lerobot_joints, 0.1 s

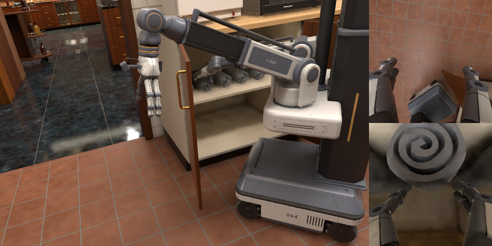R joints -2 80 19 -57 -48 -15, 629 -302 586, 60 -60 -52, 71 70 0, 95, tips 0 -57 145, 12 56 147, -12 55 147. L joints 50 115 192 0 -103 90, 438 635 814, 14 16 -98, 77 -64 0, 126, tips 0 75 145, 12 -74 147, -12 -74 147. Torso joints 284. Camera -29 1296 1142, 41 -79 -45, -91 -41 -9
{"right_j1.pos": -2.0, "right_j2.pos": 79.6, "right_j3.pos": 18.9, "right_j4.pos": -56.8, "right_j5.pos": -48.3, "right_j6.pos": -14.8, "right_grip.pos": 76, "right_thumb_x.pos": 0.0, "right_thumb_y.pos": -56.9, "right_thumb_z.pos": 145.5, "right_index_x.pos": 11.5, "right_index_y.pos": 55.8, "right_index_z.pos": 146.9, "right_middle_x.pos": -11.5, "right_middle_y.pos": 55.3, "right_middle_z.pos": 146.9, "left_j1.pos": 50.2, "left_j2.pos": 115.1, "left_j3.pos": 192.0, "left_j4.pos": 0.2, "left_j5.pos": -103.1, "left_j6.pos": 89.9, "left_grip.pos": 100, "left_thumb_x.pos": 0.0, "left_thumb_y.pos": 75.1, "left_thumb_z.pos": 145.4, "left_index_x.pos": 11.5, "left_index_y.pos": -74.1, "left_index_z.pos": 146.5, "left_middle_x.pos": -11.5, "left_middle_y.pos": -74.1, "left_middle_z.pos": 146.5, "t1.pos": 284.4}

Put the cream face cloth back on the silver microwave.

{"right_j1.pos": -2.0, "right_j2.pos": 78.8, "right_j3.pos": 20.5, "right_j4.pos": -57.4, "right_j5.pos": -47.9, "right_j6.pos": -13.9, "right_grip.pos": 76, "right_thumb_x.pos": 0.0, "right_thumb_y.pos": -56.7, "right_thumb_z.pos": 145.4, "right_index_x.pos": 11.5, "right_index_y.pos": 55.5, "right_index_z.pos": 146.7, "right_middle_x.pos": -11.5, "right_middle_y.pos": 55.4, "right_middle_z.pos": 146.8, "left_j1.pos": 50.2, "left_j2.pos": 115.1, "left_j3.pos": 192.0, "left_j4.pos": 0.2, "left_j5.pos": -103.1, "left_j6.pos": 89.9, "left_grip.pos": 100, "left_thumb_x.pos": 0.0, "left_thumb_y.pos": 75.2, "left_thumb_z.pos": 145.4, "left_index_x.pos": 11.5, "left_index_y.pos": -74.1, "left_index_z.pos": 146.5, "left_middle_x.pos": -11.5, "left_middle_y.pos": -74.1, "left_middle_z.pos": 146.5, "t1.pos": 284.4}
